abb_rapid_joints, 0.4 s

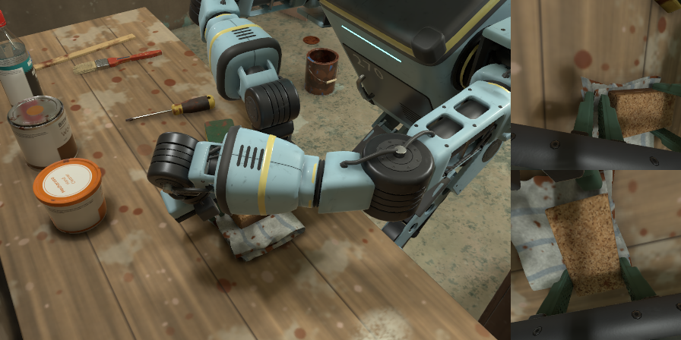R joints 133 -2 -101 83 -79 80 -97, 471 87 28, 0 0 -100, 1 -100 0, 61. L joints 119 13 -86 57 108 -97 -54, 580 69 23, -35 -20 -91, -93 18 32, 8. Torso joints 305. Camera 824 600 672, -39 -62 -68, -85 53 0
T_ROB_R: MoveAbsJ [132.6,-2.0,-101.1,83.5,-79.4,80.0,-96.6], vmax, fine, tool0;
T_ROB_R: g_MoveTo 61.2;
T_ROB_L: MoveAbsJ [119.1,13.5,-86.0,57.2,107.7,-97.1,-53.6], vmax, fine, tool0;
T_ROB_L: g_MoveTo 8.4;
Set_torso [305.3];

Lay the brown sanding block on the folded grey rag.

T_ROB_R: MoveAbsJ [132.4,-2.0,-101.2,83.5,-79.5,79.8,-96.6], vmax, fine, tool0;
T_ROB_R: g_MoveTo 51.4;
T_ROB_L: MoveAbsJ [119.3,13.3,-85.9,56.8,107.4,-96.9,-53.9], vmax, fine, tool0;
T_ROB_L: g_MoveTo 16.6;
